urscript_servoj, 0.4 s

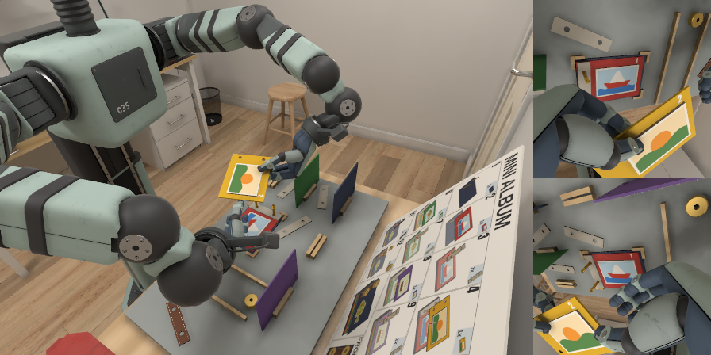R joints 106 46 59 78 46 -66 34, 488 -161 157, -30 95 3, -4 2 -100, 22, tips 13 22 105, 17 56 106, 4 57 105, -11 57 102. L joints 102 1 54 49 47 -85 24, 479 -46 161, -73 -68 0, 0 0 100, 0, tips 12 -32 105, 16 -45 106, 3 -44 105, -11 -43 102. Torso joints 752. Base. Camera 709 -464 534, -37 68 -63, 91 42 -8
servoj([1.8449, 0.8077, 1.0316, 1.3691, 0.8097, -1.1507, 0.5927]) # right
rq_move(185) # right
set_thumb([0.013, 0.022, 0.105]) # right
set_index([0.017, 0.056, 0.106]) # right
set_middle([0.004, 0.057, 0.105]) # right
set_ring([-0.011, 0.057, 0.102]) # right
servoj([1.7780, 0.0257, 0.9360, 0.8490, 0.8142, -1.4774, 0.4207]) # left
rq_move(255) # left
set_thumb([0.012, -0.032, 0.105]) # left
set_index([0.016, -0.045, 0.106]) # left
set_middle([0.003, -0.044, 0.105]) # left
set_ring([-0.011, -0.043, 0.102]) # left
set_torso([0.752])
set_base([0.000, 0.000, 0.0000])

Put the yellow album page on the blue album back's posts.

servoj([1.7219, 0.8410, 1.1942, 1.4677, 0.7715, -1.0927, 0.7707]) # right
rq_move(205) # right
set_thumb([0.013, 0.027, 0.104]) # right
set_index([0.017, 0.052, 0.105]) # right
set_middle([0.004, 0.055, 0.105]) # right
set_ring([-0.011, 0.056, 0.102]) # right
servoj([1.7780, 0.0268, 0.9370, 0.8503, 0.8147, -1.4763, 0.4202]) # left
rq_move(254) # left
set_thumb([0.014, -0.050, 0.098]) # left
set_index([0.016, -0.032, 0.101]) # left
set_middle([0.003, -0.040, 0.103]) # left
set_ring([-0.010, -0.042, 0.101]) # left
set_base([0.000, 0.000, 0.0003])
